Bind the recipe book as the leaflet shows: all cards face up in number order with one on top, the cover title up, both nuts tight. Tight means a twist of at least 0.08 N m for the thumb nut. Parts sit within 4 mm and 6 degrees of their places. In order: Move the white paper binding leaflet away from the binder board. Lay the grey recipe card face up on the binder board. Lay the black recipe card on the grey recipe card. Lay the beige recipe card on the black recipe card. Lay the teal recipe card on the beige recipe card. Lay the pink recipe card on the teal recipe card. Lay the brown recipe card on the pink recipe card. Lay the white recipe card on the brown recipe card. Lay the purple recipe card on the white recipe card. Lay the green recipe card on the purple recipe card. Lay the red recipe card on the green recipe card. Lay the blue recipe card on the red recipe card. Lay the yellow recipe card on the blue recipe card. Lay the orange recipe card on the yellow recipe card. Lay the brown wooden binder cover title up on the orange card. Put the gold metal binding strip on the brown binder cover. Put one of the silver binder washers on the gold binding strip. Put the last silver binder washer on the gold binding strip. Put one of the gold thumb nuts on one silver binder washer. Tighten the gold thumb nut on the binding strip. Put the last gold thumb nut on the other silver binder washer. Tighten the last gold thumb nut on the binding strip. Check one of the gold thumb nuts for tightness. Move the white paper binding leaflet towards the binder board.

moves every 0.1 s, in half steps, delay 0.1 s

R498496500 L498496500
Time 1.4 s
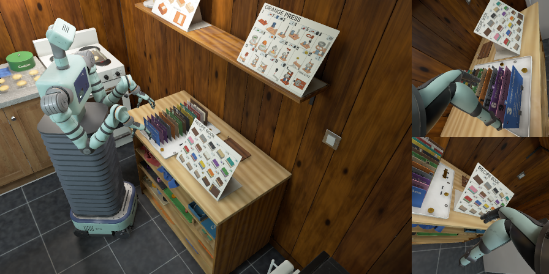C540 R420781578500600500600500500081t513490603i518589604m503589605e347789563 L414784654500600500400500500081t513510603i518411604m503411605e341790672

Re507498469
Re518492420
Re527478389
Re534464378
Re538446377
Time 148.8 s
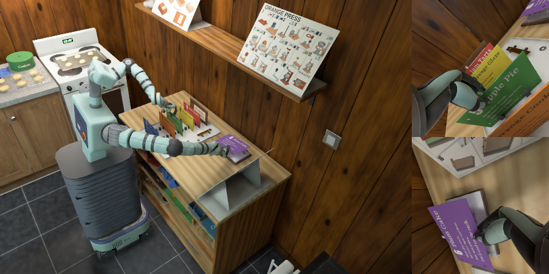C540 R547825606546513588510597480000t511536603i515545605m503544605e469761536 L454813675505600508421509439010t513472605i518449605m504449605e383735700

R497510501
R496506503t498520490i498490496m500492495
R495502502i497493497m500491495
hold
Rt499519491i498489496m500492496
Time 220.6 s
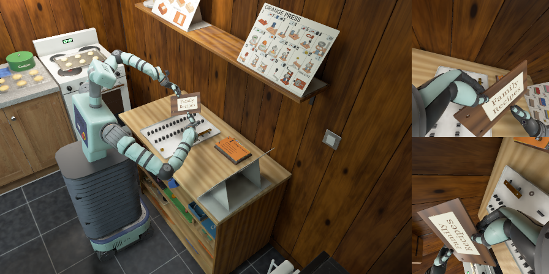C540 R484782638461455581538572558003t513531605i518546606m503547606e458793523 L467768664547546425444450434000t513465605i517453606m504456606e365726710

Rt503523489i498487493m501492495 Lm499509496
Rt505532482i498482489m501487493
Lt498475488i499517492m499509496
Rm501486492 Lt499491497i500506498m500504499
Rm501485492 Lt501501500i500499500m500500499
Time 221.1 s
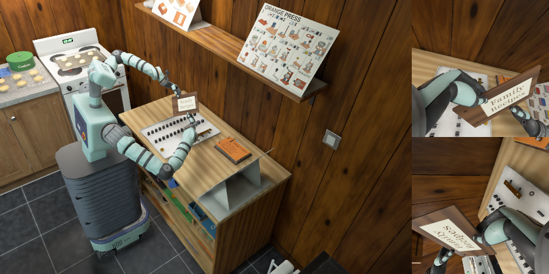C540 R484782639461455581539571558000t510534604i517543604m504548606e458793523 L467768664547546425444450434000t510465604i517454605m505453607e365726710

Lt501501500i500498500m501499499
Lt501501500i499498500m501499499
Rt508530483i498481490m503487493 Lt500501500i499498500m501497500
Rm504489494 Lt501505499i500496499m500495500
Lt501508499i500493499m500494499
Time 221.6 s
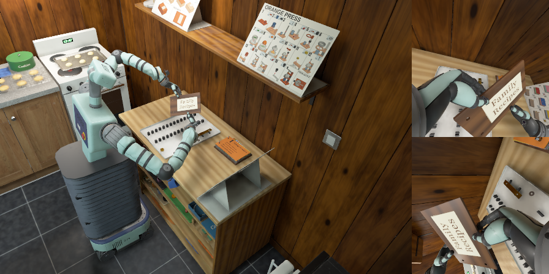C540 R484782638461455581539572558000t512534604i518545605m501545605e458793523 L467768664547546425444450434005t511469605i517450606m506452606e365726710

Lt501506499i501495499m498496499
Lt501503500i500498500
Li500501500m498500500
R501498494 L492494507
R506502488499502502500 L486488513
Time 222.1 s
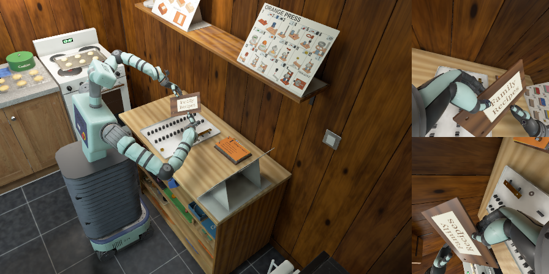C540 R484783638461456581539572558000t514534604i519545605m507545605e458793523 L467768664547546425444450434016t512475604i517445605m504447605e365726710

R519510476497506505500 L482486522506502501500
R533514465494512508500 L477488527514506503500t500497500i500501501m500503500
R555522454489520512500m497488493 L477498524526510506500t501496499i500501500m500502499
R572526447486528518500 L478506520539514511500t501487496i500507498m500505498
R585528444485534521500 L482518513549516514500t500498500i500502500m500501500
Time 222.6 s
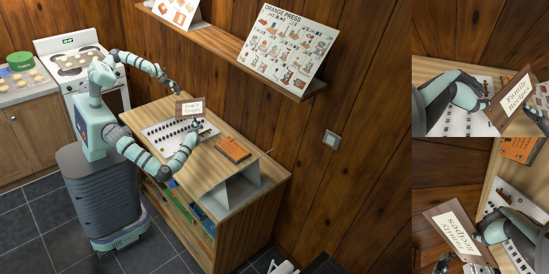C540 R493787631471458586539577551000t514534604i519545605m507545605e456790518 L462766670543555428442456431013t513473604i517447606m504448605e360725712

R592528444483536525500 L484526505557520516500t501492497i500506498m500503499
R594528443483538525500 L485530503562522516500t501489496i500509497m500504499
R596528444480540526500 L484530501562520516500t500505502i500499501m500499501e531472462
R596526444480540526500 L484530501560520515500t499508503e533472458
R594526445480540526500 L483530503559520517500
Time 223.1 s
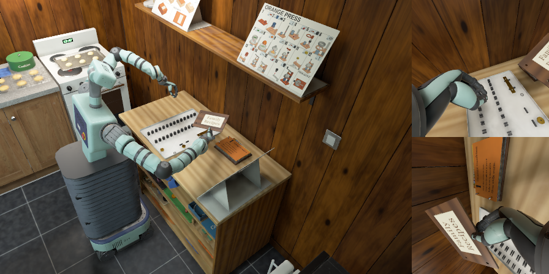C540 R520797616511471595532592524000t515533604i519545605m507545605e458777514 L458775673522590462433485427000t513463602i518454604m504453604e366718705

R589528449481538524500 L484528501553518516500
R581532456482534522500e526462540 L487524500546516512500
R563538474485528517500 L488516501534512508500
R543544491489522512500 L493510501520506506500
R522546505494514508500 L495504502510502503500
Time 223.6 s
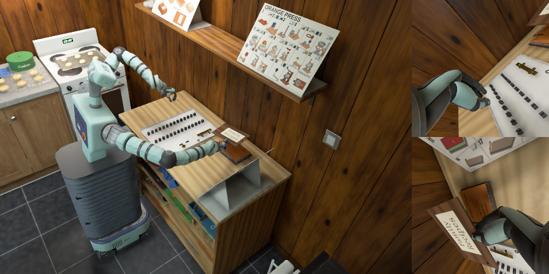C540 R543806603542490590517599503000t515533604i519545605m507545605e464766521 L454783674507600502423507437010t513472605i517450606m504449606e373714696

R506544514495506504500
R497532514
R494520512
R495508506i497481490m497487493
hold
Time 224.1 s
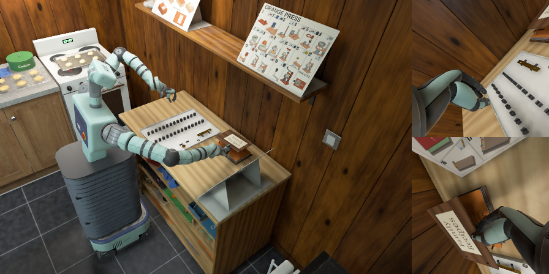C540 R548819605550497587511599497000t515533604i519545605m507545605e466771528 L454784675505599509422510439010t513472605i517450606m504449606e374714694

hold
Rm500492496
Rm501494497
hold
hold
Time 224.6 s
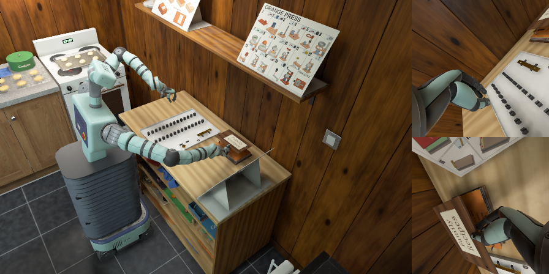C540 R548819605550497586511599497000t516533604i519545605m503544604e466771528 L454784675505599509422510439010t513472605i517450606m504449606e374714694

R496498503497502496500
R496502503493504492500
R494504504488504487500
R493506505487504486500
R493504505489504490500
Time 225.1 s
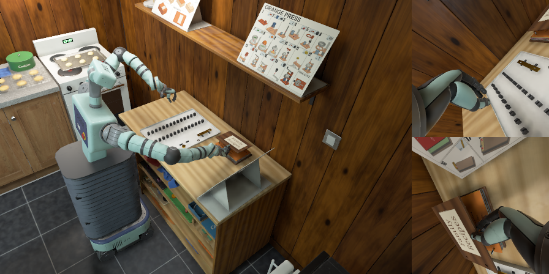C540 R547821606552498586517598492000t516533604i519545605m504544605e467767529 L454784675505599509422510439010t513472605i517450606m504449606e374714694

R495500502491502491500
R496496498
hold
Rt502531483m500492496
hold
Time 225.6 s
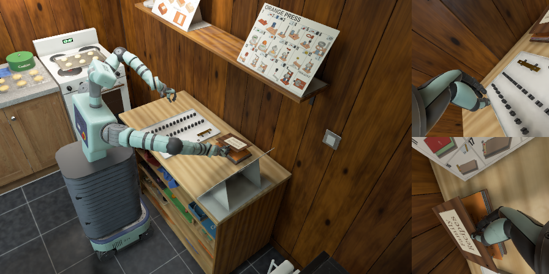C540 R547822606553500585523596486000t516533604i519545605m504544605e469758536 L454784675505599509422509439010t513472605i517450606m504449606e374714694

hold
Rt502531483m501494497
hold
hold
hold
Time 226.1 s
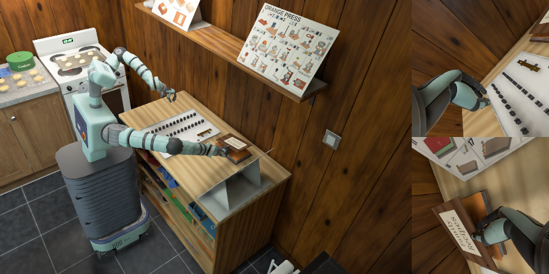C540 R547822606553500585523596485000t515533604i519545605m502544605e469758536 L454784675505599509422509439010t513472605i517450606m504449606e374714694

hold
hold
R492496503
hold
Rt501531483m501493497
hold
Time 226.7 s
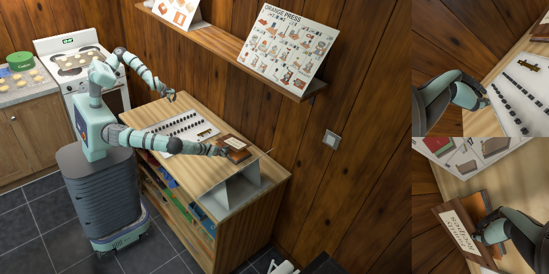C540 R547822606553501585522596485000t515533604i519545605m503544605e469757536 L454784675505599509422510439010t513472605i517450606m504449606e374714694

hold
R494500504502500501500
R495502502503500504500
R494506499504500506500
R494508499
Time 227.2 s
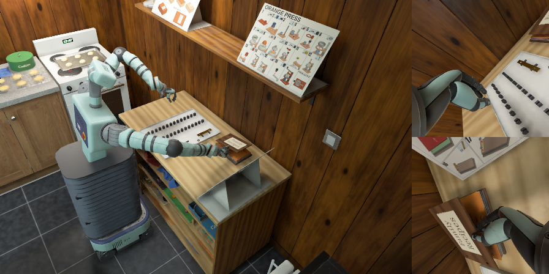C540 R547823606553501585520597486000t514535604i519544605m503544605e469761534 L454784675505599509422509439010t513472605i517450606m504449606e374714694

R496510500502500501500t502526485i497482491m501490495
R496512500t504527485i497480490m501489494
R495510502
R495504502
Ri498478488
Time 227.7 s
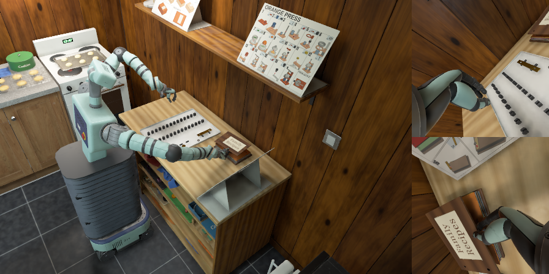C540 R547827606553501585519597488000t513538603i518545606m501544605e468767533 L454784675505599509422509439010t513472605i517450606m504449606e374714694

hold
hold
hold
Rt503528483m503491495
hold
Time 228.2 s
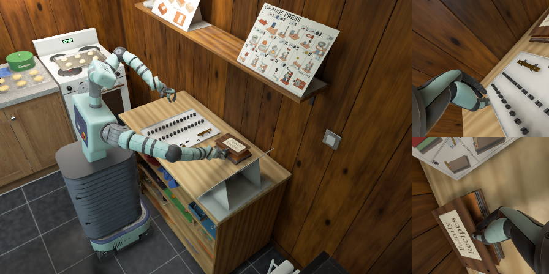C540 R547827606553501585519597487000t514536604i517546606m501544605e468768533 L454784675505599509422510439010t513472605i517450606m504449606e374714694

hold
Rt502525486i499481490
R493496501500502500500t501523488i499482491m502492496
R492496503500506500500t501520490i499484493m502493497
R496492500500508500500t500520491i499485493m502494497
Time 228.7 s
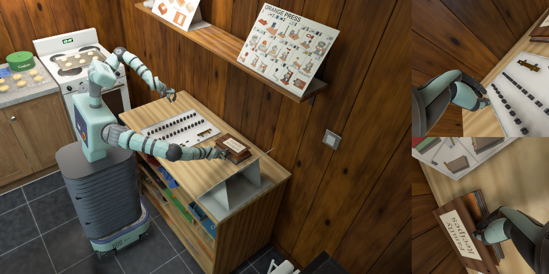C540 R547828606554501584518597487000t515537603i517544605m503543605e468767533 L454784675505599509422510439010t513472605i517450606m504449606e374714694

R496490498500506500500t500519491
R494492499500504500500e505488516
Rt500520491i498486494e503498508
Ri498487494 L496496498
R496496500
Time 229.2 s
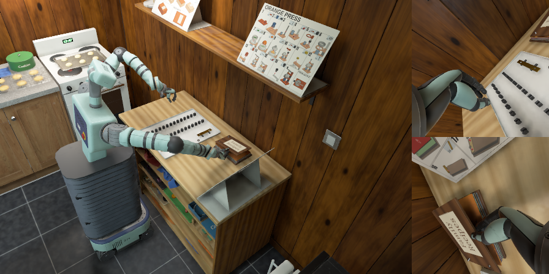C540 R547827606557501582518598487000t515534605i519544606m505544605e470759539 L454784675505599509422509439010t513472605i517450606m504449606e374714694

Rm499494497
hold
hold
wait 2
R498494499
hold
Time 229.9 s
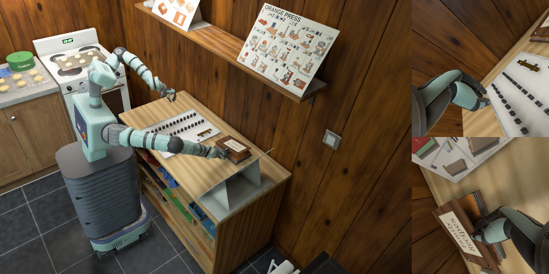C540 R547827605557501582518598487000t516533605i521545606m503544605e470759539 L454784675505599509422510439010t513472605i517450606m504449606e374714694

hold
hold
R494502499503502495500t500521491m501495498
R491508500505502489500t500516494i497490496m501496498
R493504501504502493500t500506498i499497499m500499499
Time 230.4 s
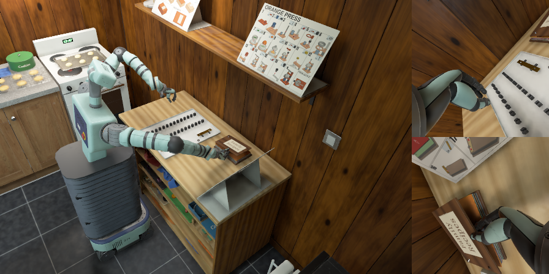C540 R547828605558498581520597488000t516533605i521545606m503544606e470759539 L454784675505599509422510439010t513472605i517450606m504449606e374714694

Rt500499500i500501500m499500500
Rt500499500m499501500
Rt499498500i500501500m500502500
Rt499497500i500502500m500503500
Rt499496499i500505499m500506500
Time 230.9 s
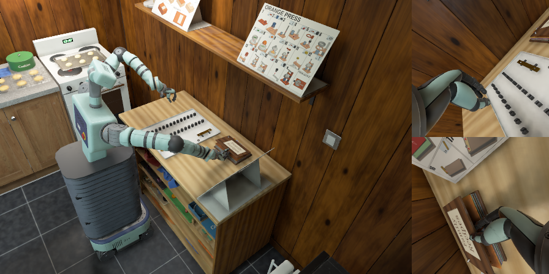C540 R547829605558496581522597489003t516531605i521547606m503545605e470759540 L454784675505599509422510439010t513472605i517450606m504449606e374714694

Rt498497499i499504499
Rt498499499m500506500
Ri497500499m501506501
R496498498t499501500i498499500 L499498502500502500500t500502500i500498500m500498500
R489498490t499501500m501505502e497508485 L502500501500506500500t500508500i500493500m500493500
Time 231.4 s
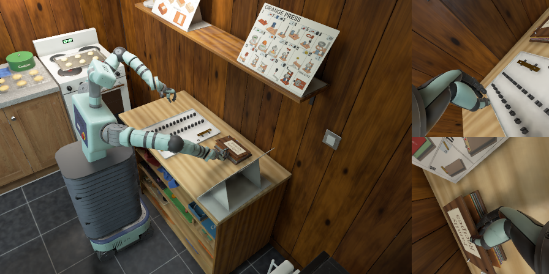C540 R546829605558496581521597489011t514528604i519552605m503550604e470759540 L454784675505599509421510439010t513472605i517450606m504449606e374714694

R482494482i499498500m500501501e495504475 L506502501500510500500t500513500i500487500m500487500
R480490481m500498500 L512504504499520502500
R483484485t500497500i500502500m500501500 L520508506498530504500
R483468485498498499500t500491500i500509500m500507500 L526512506496538503500
R479452485496496498500t500497500i500503500m500502500 L532514507496542503500
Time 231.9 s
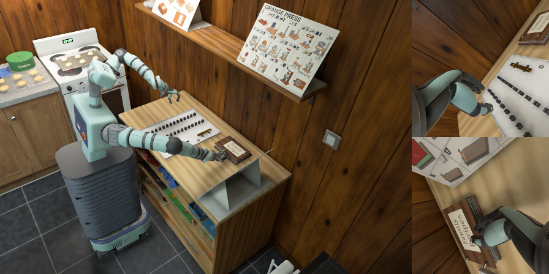C540 R543827600558496581522597489012t513527604i517551605m504552606e469757535 L458786675504600507411507455035t512484605i517437606m504437606e374718698

R475436487488490496500t500494500i500506500m500506500 L534514508496544503500
R474430489479482496500t500491500i500508500m500509500 L535514507496546503500
R471434496470474493500t500485500i500515500m500515500 L533514506496546503500
R467442503460466491500t500485500i500515500m500515500 L532516507496544503500
R464450509454462490500 L530514507497538501500
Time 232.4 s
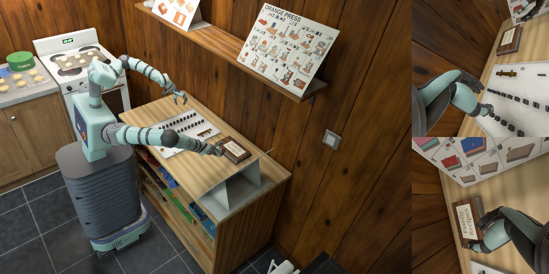C540 R536812598545510589529592475040t513514605i518566606m504566606e465740530 L468791677502600502400502495036t512485605i517436606m504436606e376731704

R463454510451460491500 L524512506497532501500
R463454510451458491500e485460503 L516506504497524501500
R463456510449458490500e487478491 L509504500498516499500
R464456509450460488500e491492487 L503500499500508500500
R463456510450460488500e496498491
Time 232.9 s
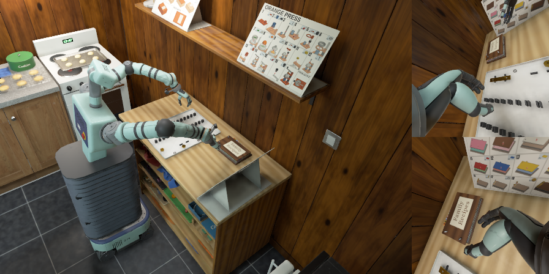C540 R526802600514548586552571452055t513506605i518573605m504573606e460726531 L474794678501600500402501519036t512485605i517436606m504436606e381742704

R464456513449458490500e500500500
R463458515449458490500e504502506
R463458515449458490500e507504513
R461458514449458490500e506494523
R461458514449460490500
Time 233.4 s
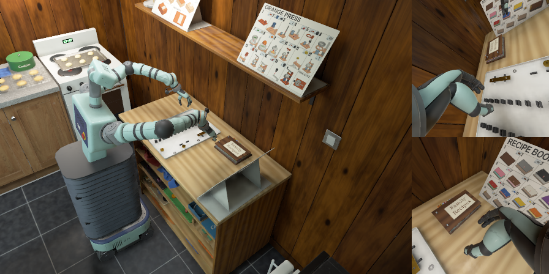C540 R516792602492583555577540451055t513506605i518573605m504574606e459726529 L474794678500600500402500519036t512485605i517436606m504436606e381742704

R461458516450460488500
R460460518452458489500
R460460518451458491500
R461462516449460490500
R459464515452460489500
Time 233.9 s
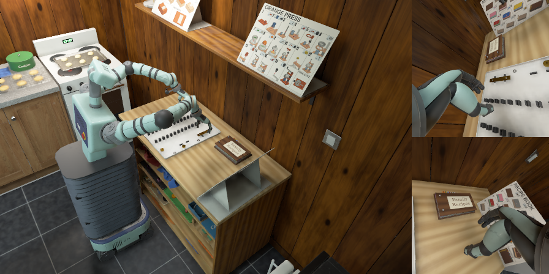C540 R506783604489599508596512473055t513506605i518573605m504574606e458718539 L474794678500600500402500519036t512485605i517436606m504436606e381742704

R461468514457464492500
R468472510463472493500
R477478506471480494500
R485486503482486495500
R492492503
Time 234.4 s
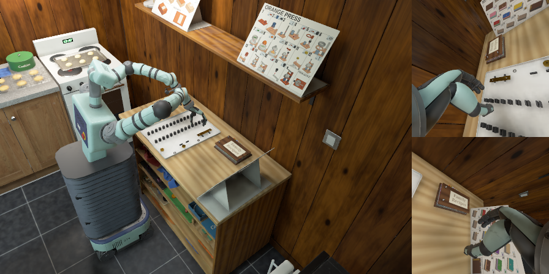C540 R498776606500596472600500499055t513506605i518573605m504574606e456711548 L474794678500600500402500519036t512485605i517436606m504436606e381742704

R496496500497498501500
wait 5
R498498499
hold
R498498499
hold
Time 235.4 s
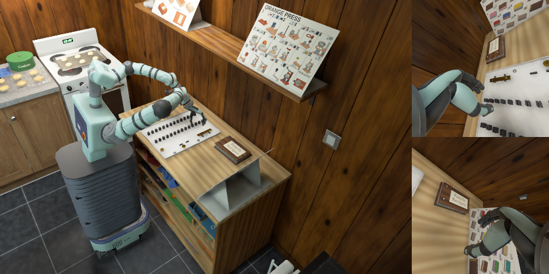C540 R498776606501595470600500501055t513506605i518573605m504574606e455711549 L474794678500600500402500519036t512485605i517436606m504436606e381742704

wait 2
Le503526504
Le504558509
Le505572507
Le508578502
Le510578494
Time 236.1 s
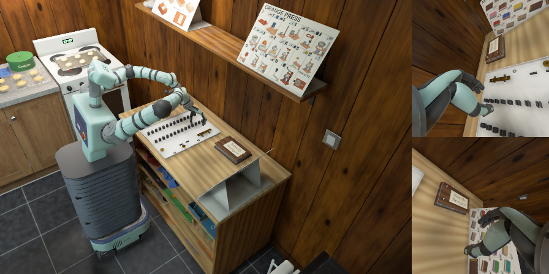C540 R498776606501595470600500501055t513506605i518573605m504574606e456711549 L474794678500600500402500519036t512485605i517436606m504436606e381751706

Le512578486
Le514576478
Le515574470
Le517570462
Le519566454
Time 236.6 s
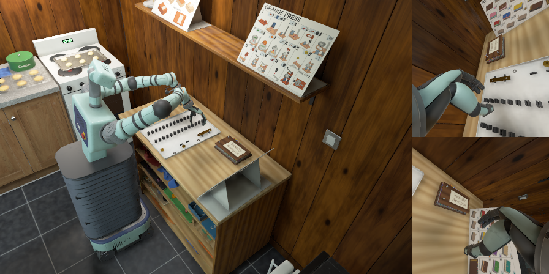C540 R498776606501595470600500501055t513506605i518573605m504574606e456711549 L474794678501600500402501520036t512485605i517436606m504436606e384772702

Le517550457
hold
hold
L496496498
hold
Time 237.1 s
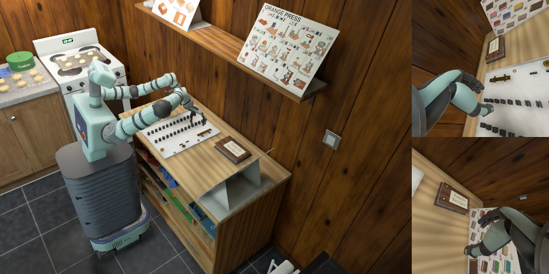C540 R498776606501595470600500501055t513506605i518573605m504574606e456711549 L474794678500600500402500519036t512485605i517436606m504436606e387782695

hold
R497494501 L498498499
R496488500e500494504 Le499498493
R496480498501500498500e498486504 L496500500e497492489
R496474498e498482504 L496498500e494486490
R494470499e498480504 Le493484487
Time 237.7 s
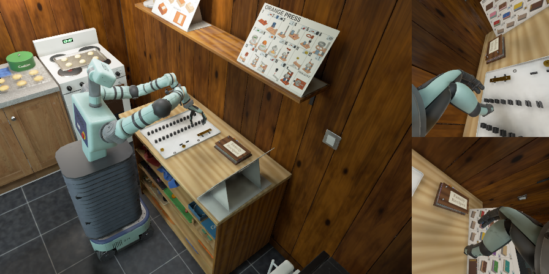C540 R498774606501596470600499501055t513506605i518573605m504574606e455709549 L474794678501600500402501519036t512485605i517436606m504436606e386782694

R496468500e497476505 Le492480485
R498464499e497470505 Le490474484
R498462499e497468505 Le488472485
R497458501e496466507 L496500500e489472483
R497458501e497466505 Le491470482
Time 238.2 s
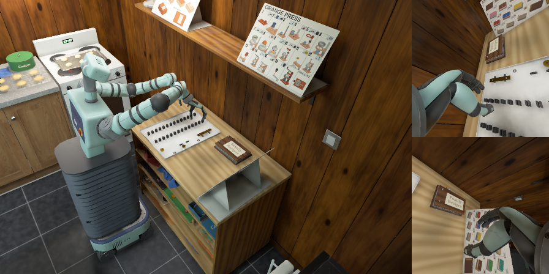C540 R498765606501596471600499500055t513506605i518573605m504574606e453701549 L474794678501600500402500519036t512485605i517436606m504436606e383775691

R497456501e497466505 Le491468482
R497458501e497466505 Le493466483
R497460501e497466505 Le493466483
R497460501e498468504 Le495468484
R498464499e498472504 Le497470485
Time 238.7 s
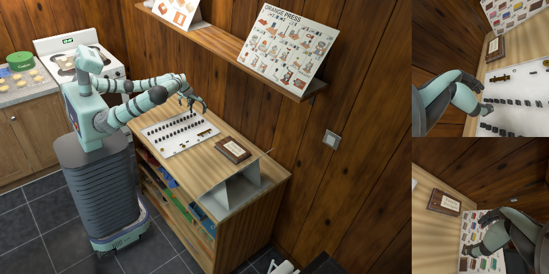C540 R498754606501596470600499500055t513506605i518573605m504574606e452691549 L474794678500600500402500519036t512485605i517436606m504436606e380767686

R498468499e500476504 L496496500e497472487
R497472501e501482503 Le499476488
R497476501e501486503 L498496499e501480489
R497482501e503492504 Le502484492
R497488501500500500500 L497494501
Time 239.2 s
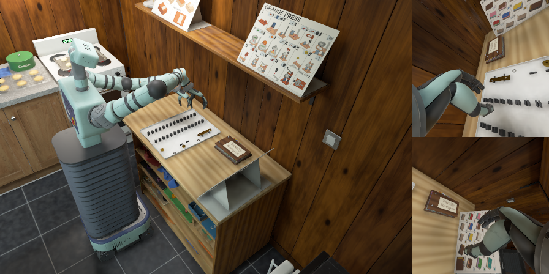C540 R498746606501596470600499500055t513506605i518573605m504574606e452684549 L474794678500600500402500519036t512485605i517436606m504436606e379760683

hold
hold
L495494502
L491494504 B500499499
L488494510500498500500 B500497497
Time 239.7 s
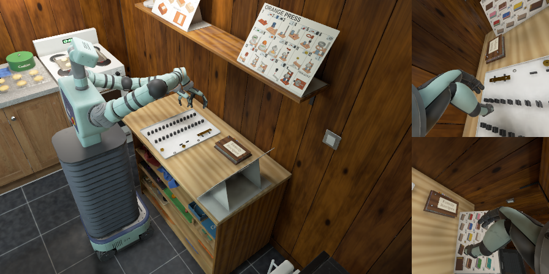C540 R498745606501596470600499500055t513506605i518573605m504574606e452683549 L474794678501600500402500519036t512485605i517436606m504436606e379760683

L486494515500496500500 B501496494
L481496520 B501495492
L479498525500496500500 B501494491
L474496530500496500500 B501493489
L470496534500496500500 B501491488
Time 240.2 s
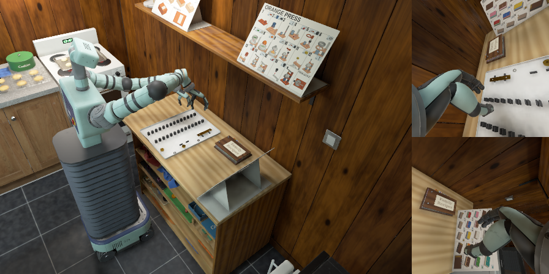C540 R500745601500596470600499498055t513506605i518573605m504574606e452683545 L474794679501600500402501519036t512485605i517436606m504436606e379762684

L466496539500494500500 B501490486
L464496541500492500500 B501490484
L461494544500492500500 B501489483
L456496551500494500500 B501487482
L455498555500494500500 B501486481
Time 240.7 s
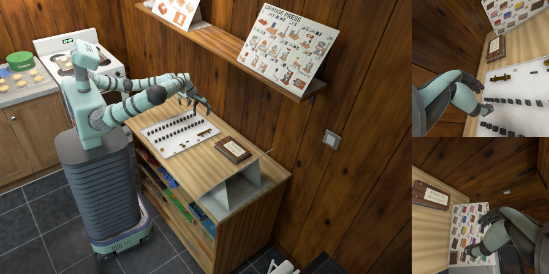C540 R504745588499596470600499493055t513506605i518573605m504574606e453683535 L474794679501600500402501518036t512485605i517436606m504436606e379765686

L454496555500492500500 B502486480
L451496556499490502500 B502486479
L450498561499490502500 B501485478
L448498565500492500500 B501484477
L446496562500492500500 B502484476
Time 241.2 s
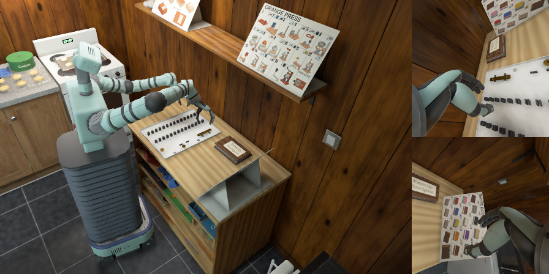C540 R508745570496596471599499485055t513506605i518573605m504574606e453683521 L473794679501600500402501518036t512485605i517436606m504436606e380768687

L446494561500490500500 B502484476
L446496566500490500500 B502484476
L448498565499490502500 B501484477
L447498565501490502500 B501484477
L445496563502492500500 B502484477
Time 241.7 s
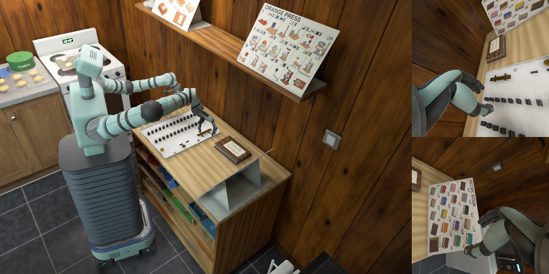C540 R511745548494596471597499476055t513506605i518573605m504574606e452683504 L473794679501600500402501518036t512485605i517436606m504436606e380769686

L446496562500492500500 B502484477
L450498562500490502500e454498518 B501485477
L451498559500490500500e457498515 B501485478
L451496557500492500500e457496518 B502486479
L454498554500492500500 B502487480
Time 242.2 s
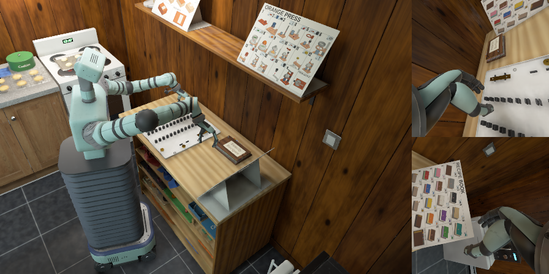C540 R512745527491596472594499467055t513506605i518573605m504574606e449683489 L473794679501600500402501518036t512485605i517436606m504436606e379768684

L458498551500492502500 B501487481
L461496548500492502500 B501488483
L462496543500494500500 B501489484
L465498539502494500500 B501490485
L470496536502494500500 B501491486
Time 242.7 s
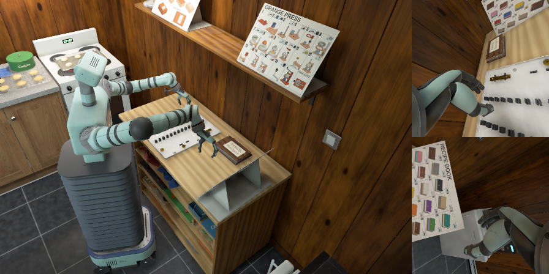C540 R511745510489596472592499461055t513506605i518573605m504574606e446683476 L473794680501600500402501519036t512485605i517436606m504436606e379766681

L474496533500496500500 B501492488
L477498527500496500500 B501493490
L481498521500496500500 B501494492
L484498516 B501495494
L488496512 B500497495
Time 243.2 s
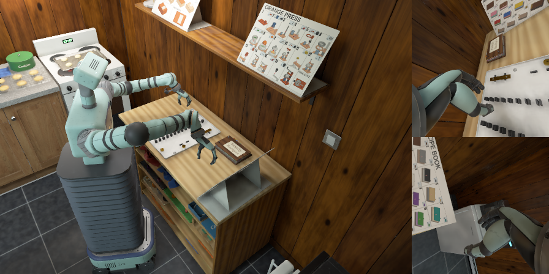C540 R510745500488596473590499457055t513506605i518573605m504574606e444683469 L473794679501600500402501519036t512485605i517436606m504436606e379765679

L492496508500498500500 B500498497
L496496500
B501500499
L494498500 B501499497
L486498506 B502498496
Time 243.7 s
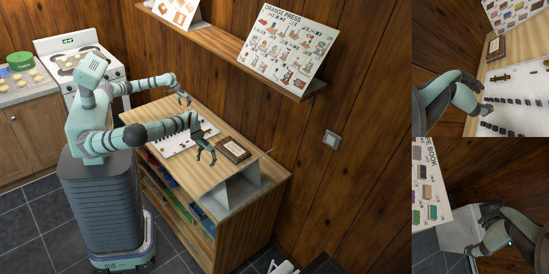C540 R510745497488596473590499456055t513506605i518573605m504574606e444683467 L474794679501600500402501519036t512485605i517436606m504436606e380764678

L478496510500498500500 B504498494
L474496514502496500500 B505497492
L470496518502496500500e474502502 B505496490
L464496522500496500500 B506495488
L456496527500494500500 B507494486
